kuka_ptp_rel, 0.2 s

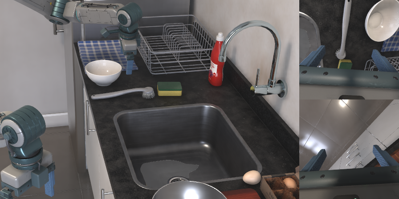R joints 48 0 68 0 -116 0, 724 -239 1085, 0 0 -100, 0 100 0, 110. L joints 7 54 101 45 -115 50, 435 575 1050, -19 19 -96, -68 69 27, 110. Torso joints 918. Camera 1368 -842 1847, -44 75 -49, 85 52 4

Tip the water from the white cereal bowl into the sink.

END
